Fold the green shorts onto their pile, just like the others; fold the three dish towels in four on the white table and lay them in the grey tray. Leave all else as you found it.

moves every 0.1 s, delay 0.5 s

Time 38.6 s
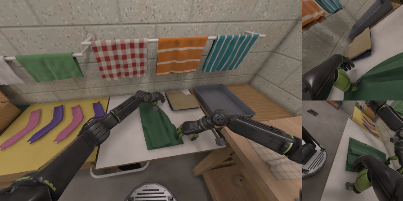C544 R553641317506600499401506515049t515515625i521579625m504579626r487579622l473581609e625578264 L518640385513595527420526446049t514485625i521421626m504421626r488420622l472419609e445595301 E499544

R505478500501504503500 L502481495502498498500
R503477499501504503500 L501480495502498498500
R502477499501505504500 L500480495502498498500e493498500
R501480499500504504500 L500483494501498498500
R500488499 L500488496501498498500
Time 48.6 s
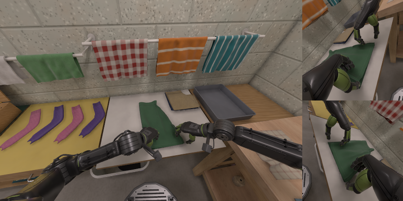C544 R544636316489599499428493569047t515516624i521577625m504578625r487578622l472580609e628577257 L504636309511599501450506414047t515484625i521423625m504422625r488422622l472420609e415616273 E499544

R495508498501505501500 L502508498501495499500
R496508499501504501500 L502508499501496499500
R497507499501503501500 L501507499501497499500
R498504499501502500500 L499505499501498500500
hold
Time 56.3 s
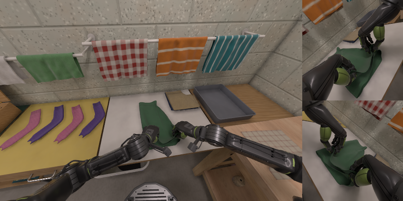C544 R537636320481598506446484583000t517545621i523557625m504556625r488553620l472553609e624586258 L508636315516598510471515405000t517456622i521441626m504445624r487449621l472446609e423622269 E499544

hold
L499500499r500501500
R499504500 L499504499
R499509501500500499500 L499509499m501502500
R498511502499501499500 L499511498499499500500
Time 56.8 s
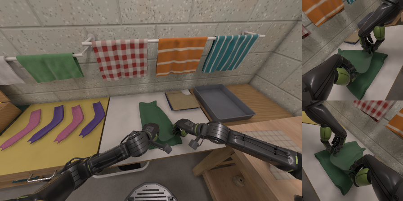C544 R537633321481598506446484583000t517545621i523557625m504556625r488553620l472553609e624585259 L508633316516598510471514406000t517456622i520442626m504446624r487449621l472447609e425621271 E499544

R498511502499501499500 L500512498i500510496r500501500
R498510502499500499500 L500511499m500503499l500501500
R499509501 L499510499e496500499
R499507501 L499507499499500500500e497499500
R499506500499500499500t502524488 L499505499i499510497
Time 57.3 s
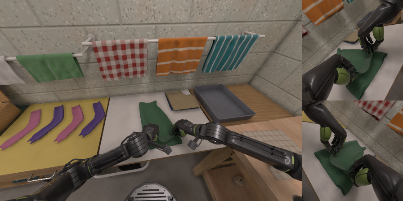C544 R536635322482598506446485583000t517545621i523557625m504556625r488553620l472553609e624586259 L508635316516598510471514405000t517456622i520442626m504445624r487450621l472447609e424622270 E499544

Rt501517492i497486494m500494497r500501501l500501500 Lt500495498i499508498m500501499r500497500l500498500
Rt499499499i498497498m500502499r500507501l500506500 L499501498t499505501i500501499m500495500r500492500l500492500
R500499498t498485503i499507500m500509500r500510501l500512500 L498499498t499514502i500493500m500489501r500487501l500488500
R500499497i500505500m501506500r500509501l500509500 L498499498t499512502i500495500m500492501r500491500l500491500
R500498497t499478503i500515501m500513501r500513501l501510500 L498499498t499517501i500487500m500487500r500490500l500489500
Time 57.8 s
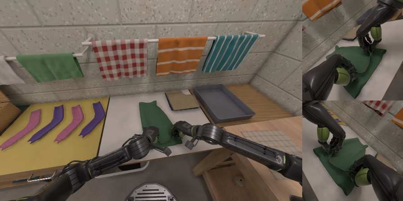C544 R536641323483598504446487583000t517545621i523557625m504556625r488553620l472553609e622589260 L508641316515598508472513405000t517456622i521442626m504446625r487451621l472448609e423622268 E499544

R500498497t500491501i500506501m500505501r500506501l500506500 L498499498499500500500t499506500i500496500m500496500l501494500
R500498497499500499500t500488500i500512500m500512500r500510500l500514500 L498498498t500513500i500487500m500488500r500486501l500487500
R500498497499500498500t500498500i500502500m500503500r500504500l500506500 L499497498499500501500t500504500i500496500m500496500r500493500l500494500
R499497497499500498500t500489500i500511500m500511500r500511500l500513500 L499497498499500501500t500512500i500488500m500488500r500488500l500487500
R499497497499500498500t500497500i500503500m500503500r500504500l500503500 L499497498498500501500t500503500i500497500m500497500r500496500l501496500
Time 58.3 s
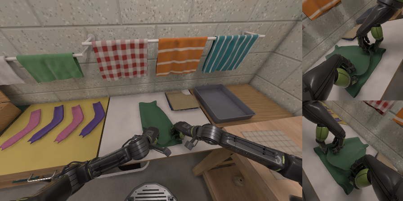C544 R536642322483599504446488583016t515532624i521563625m504563625r488563621l472564609e622589260 L508642315515598508472513405016t515468624i521437626m504437625r487439621l472436609e423622267 E499544

R499497497498500498500t500489500i500511500m500511500r500511500l500511499 L498497499498500501500t500511500i500489500m500489500r500488500l501489500
R499498497 L498498499498500501500
L499499499499500501500
hold
Ll500499500
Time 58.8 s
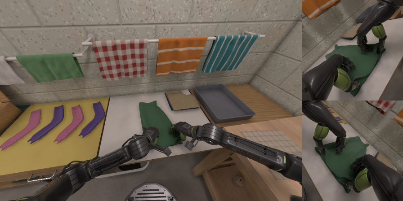C544 R537641321486599502446490583045t515517625i521577626m504577626r488577622l472580610e622589260 L507641315514599506471510405045t515483625i521423626m504423625r487424621l472420610e423622268 E499544

hold
Ll499499499
R499503500 L500503500
R498507501 L500507501
R497509501 L500510501l500498499
R498509500 L499509500l500498499
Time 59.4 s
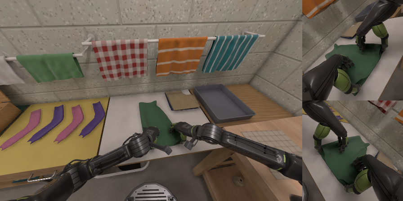C544 R537640320487599501445492583062t515508625i521585626m504585625r488585622l472588609e622589261 L507641315513599504471507405062t515491625i521415626m504415625r487414621l473411609e424622269 E499544

R499506499i500501500r500497500l500496500 L499506499
R499505498t501505500i500499500m500498500r500495500l500495500 L499505499
Rt501509500i500496500m500497500
R500504500l500498500 L499504500
R500503500t502507500m500497500r500498500l500498500 L499503500
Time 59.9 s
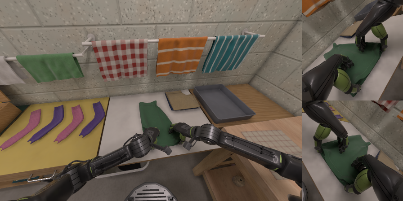C544 R537644321487599500445492583062t515508625i521585626m504585625r488585622l472588609e621590261 L507644315513599504471507405062t515492625i521415626m504415625r487414621l473414610e424622268 E499544

Rm500497500r500497500l500497500 Lt501500500
Ri500499500m500497500r500496500l500496500
R500502500t500502500m500497500r500496500 L499503499
Rl500497500
Rt500501500 Lt502500500
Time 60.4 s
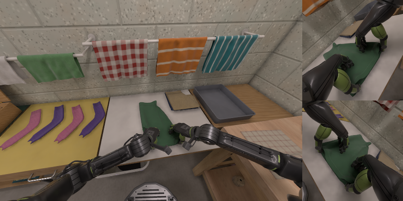C543 R537644321488599500445493583056t515512625i521582626m504583625r488581622l472583609e621591262 L508644316513599503471507405062t514492624i521415626m504414625r487414621l473415610e424623269 E499544

Rm500498500r500499500
hold
Rt500503500i500498500 Lt501499500r500504500l499500499
R499503500t500508499i500496499m500497499r500499500 L499503500501500500500t501491500i500504500m500502500r500506500l499502499
R499503501501501500500t501512499i500494499m500496499l500499500 L499503501502500500500t501483499i500508499m500504499
R499502501502501501500t501518497i500491499m500494499r500498500l500498500 L499503501502500499500t502477498i500511499m500506499l499501498
R499502501t501518497i500491499m500493499r500497500l500497500 L500503502502499499500t501479497i500510499m500507499r500504500l500503499
R498502501501500501500t500514497i500491499m500492499r500495500l500496500 Lt501485497i500509499m500509500r500507500l500506500
R498502501501500501500t500507499m500493499r500495500l500495500 L500501501502500499500i500507499m500508500r500508500l500507500
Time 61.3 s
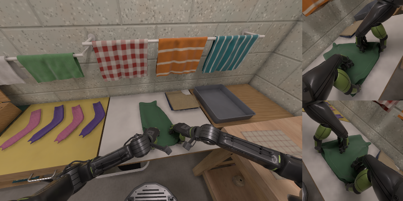C543 R537644321487599500445493583052t515513624i521580626m504580626r488575622l472577609e621591261 L508644316513599504471507405062t515492624i521415626m504415625r487415621l473416611e424623268 E499544

R499502500501500501500t499501500m500494500r500495500l500494500 L499502501t500497500i500505500m500507500r500507500l500507500
R499502500501500500500t499499501r500495500l500495500 L499502500502500500500t499500501m500506500r500506500l500506500
R499502500501500500500t499498501m500496500r500495500l500496500 L500503500t499502501r500505500l500505500
R499503500501500501500t499500500m500496500 L500503501501500500500t499500501i500502500m500505500r500505500l500504500
R499503500t500505499i500497500m500496500l500498500 L499503501501500499500t499498500i500502500m500505500r500504500l500503500
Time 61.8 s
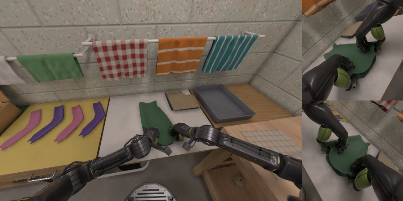C544 R536645322486599503446490584022t517534621i521568624m504573624r488572622l472574609e620592261 L508645316513599506472510405028t517468621i521428624m504422624r487423622l473421609e424623267 E499544

R499503500501501500500t500508498i500496500m500496500 L499503501t500496500i500503500l500502500
R499503501t500511497i500494499m500495499r500497499 L500504501501500500500t500491498i500506499m500506499r500503500l500502500
R499503501500500501500t500511497i500494499m500494499r500497499l500498500 L500503501501500500500t500490497i500506499m500506499r500504500l500503500
R499503501500500501500m500494499r500497500l500497500 L499503501t500491497i500506499m500506499
R499503501501500501500i500495499r500497500 L499503501501500499500t500492497i500506498m500506499r500503500l500503500
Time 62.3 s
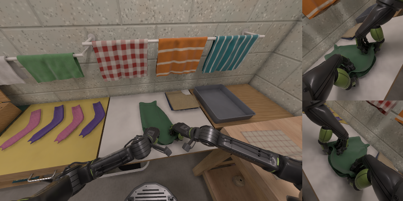C543 R535645323484599506446486583019t516533622i521565624m504568624r488566622l472567609e620592260 L508645318514599510472514405020t516466622i521433624m504429625r487432622l472431609e424623267 E499544

Rt499509497i500495499m500494500r500497500l500498500 L499504501r500503500
R499503501501500500500t499510497r500497500l500498500 L499504500501500500500t500492497l500502500
R499503501i499495498 L499503501i499505499m500504499
R499503501500500501500t499511496i499494498m501495499r500497500l500498500 L499504501501500500500
R499503502500500501500 L499504502i499506499r500501500l500501500
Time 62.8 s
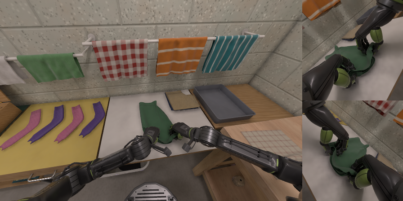C543 R535645324483598508446484583009t518538621i521561624m504564624r488563621l472564609e620593260 L509645319515598512472516406009t517460621i521438624m504434624r487436622l472435609e424623267 E499544

R499503502501501501500t499511496m500495499l500498500 L499504502500500500500t500492498r500501500
Ri500494498 L499503502501500499500i500506498m501503499r500501500l500501500
R499503501501500500500m500496499 L499503502t500491497i500507498r500501500l501501500
Rt499512496i500493498r500498500 L499504502m500504500r500502500l501502500
R499503501m501496499
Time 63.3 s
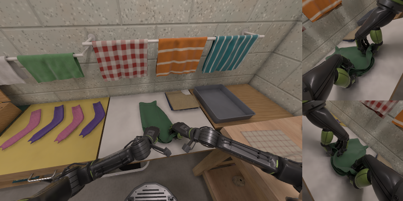C543 R534645325481598510446481582007t518539622i521559624m504561624r488559622l472561609e620593260 L509645320516597516472520406006t517459621i521439624m504437624r487439622l472437609e423623266 E499544

Lt500491497i500508498l500501500
Rm500495499l501499500
L498504500t501490497m500503499r500501500l500501500
Rt498512496i500492498r500498499 Lt501489496i500509498m500504499r500502500
Rl500499500
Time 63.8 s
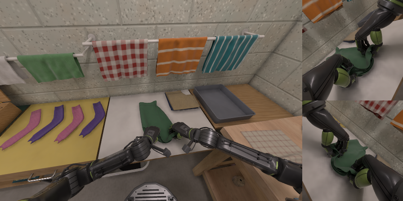C543 R534645325480597513447478582006t519539622i521559624m504560624r488558622l472559609e620594259 L510645321517597517472522407005t517458621i521439624m504438624r487441622l473439609e423623266 E499544

Rt499513495m501495498 Ll500501500
Rr500498500 Lt500489496i499510497
Ri499492497l500499500 Lm501504499r501502500l500501500
Ll500501500
R500501501 L498502500t500488496m500505499
R500498501 L498499500t500488495r500502499
R500494501500500501500t498513495 L498494501500500500500t500487495m500505498l500501500
R500489501 L499490502i499511497
R500485501m500496499 L499486502501500500500r500501500
R499483502501500501500 L499483502501500499500m500505498r500501500l500501500
R499482502t499513495r500499500 L499481502502500499500t501486495i500511496
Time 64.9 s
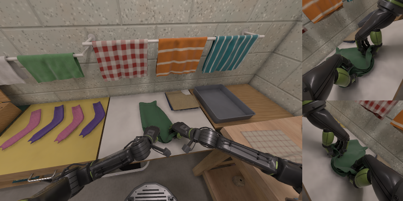C543 R534644325480597513447479582004t519539622i520558624m504559624r487556622l473557609e620594259 L509645321517597518472522407004t517458622i521440625m504440625r488443622l473442609e423623266 E499544

R499481502502501501500m500495498 L499480502r500501500
R499479503502501501500i500492497r500499500 L498479503502500499500
R499476504502500502500l500499500 L498476504502500499500i499512496m501505498r500501500l500501500
R499474505502500502500r500499500 L498474506503500499500e503493514
R499472507503501502500 L498472508503499499500r500501500e503492516
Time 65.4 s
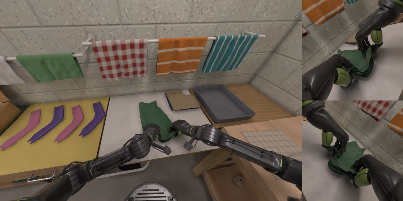C544 R534639326479597513447477582003t519540622i520558624m504558625r487556622l473557609e621591259 L509639322518597518472523407003t516458622i521440626m504441625r488445622l472443609e423622268 E499544

R498469509504501502500 L498470509504499499500m500506498
R498467511504501502500 L498467511505500499500t501486494
R499466512504501502500i500491497 L498466511505500498500
R498465511504501503500 L498466511505499498500r500501500
R498464510505501503500 L497465510505499499500
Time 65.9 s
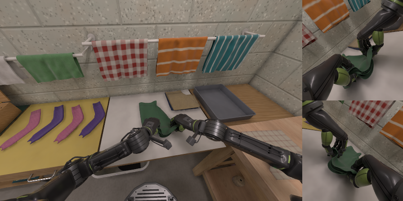C544 R534628328476596516448473581002t519541622i521558624m504558625r487555622l473556609e622588261 L509627324519596522472527408003t517458623i521440626m504441625r488446622l472445609e425620273 E499544

R498466508504501502500 L497465509505500499500
R499467507504501502500 L498467507504500498500e505486517
R499468506504501502500t499513495 L498468505504499498500
R499469504504501502500 L498469504504499499500
R499470503504501502500 L499470503504499499500e501481519
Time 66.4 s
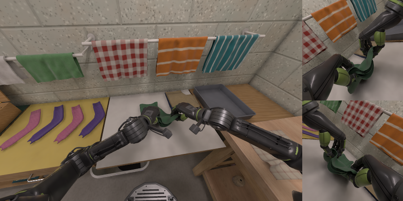C544 R533612334473594523451466580002t519541622i521558624m504557625r487554622l473556609e623584264 L508612330521593529474534410003t517458623i521439626m504442625r488446622l472445609e428616280 E499544

R499471503503500502500r500499499 L499471503504500499500e496476521
R499471503503500502500 L497471503504499499500e499479517
R499473502503501502500 L498472502503499499500e502482514
R499474501503501502500 L499474501503500499500e499478515
R499476501503500501500 L499476501503500499500e496478514
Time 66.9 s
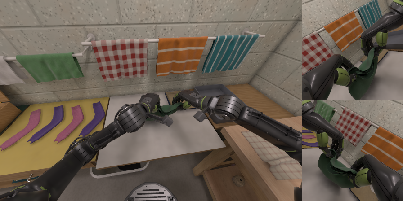C544 R533593339469590531454457578002t519541622i521558624m504557625r487554622l473556609e623580268 L508593335523590537476542413002t517458623i521439626m504442625r488447622l472445609e431609289 E499544

R499476501503500501500t499513495 L498477501503500499500
R499478500 L498478501503500499500e501484509
R499481500502500501500 L498480500e497481510
R499485499502500501500 L498484499502499500500e495480509
R499491499
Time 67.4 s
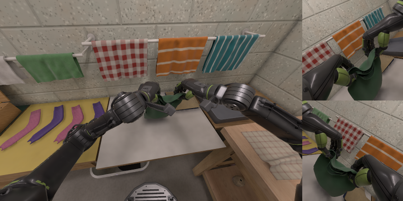C544 R533579341466587536457451576002t519541622i521558624m504557625r487553621l473556609e622576271 L507579337524587543477548415002t517458623i521439626m504442625r488447622l472445609e431597298 E499544

hold
Rm500495498
L499499499
hold
Rl500499500
